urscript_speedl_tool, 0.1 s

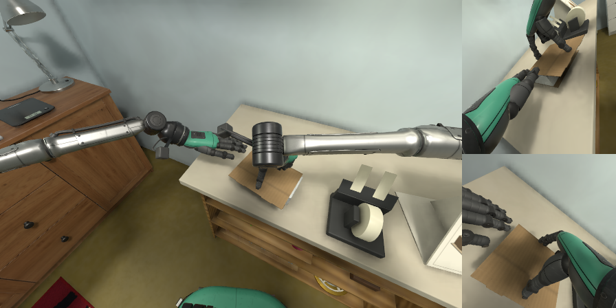R 102 392 288, 0 100 -1, 56 1 83, 96, tips 15 -12 123, 23 105 124, 6 107 126, -10 40 66, -22 40 59. L -54 430 347, 25 97 -5, -95 23 -23, 30, tips 56 -104 74, 27 -143 97, 4 -153 102, -18 -145 98, -40 -121 88. Base. Camera 455, -1 74 67, 100 1 0

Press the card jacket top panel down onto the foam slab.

speedl(in_tool([0.000, 0.000, 0.000, 0.00, 0.00, 0.00]), a=5) # right
rq_move(2) # right
set_thumb([0.000, 0.000, 0.000]) # right
set_index([0.000, 0.000, 0.000]) # right
set_middle([0.000, 0.000, 0.000]) # right
set_ring([0.000, 0.000, 0.000]) # right
set_little([0.000, 0.000, 0.000]) # right
speedl(in_tool([0.127, -0.107, 0.036, 0.03, -0.06, -0.29]), a=5) # left
rq_move(176) # left
set_thumb([0.000, 0.000, 0.000]) # left
set_index([0.000, 0.000, 0.000]) # left
set_middle([0.000, 0.000, 0.000]) # left
set_ring([0.000, 0.000, 0.000]) # left
set_little([0.000, 0.000, 0.000]) # left
set_base([0.000, 0.000, 0.00])
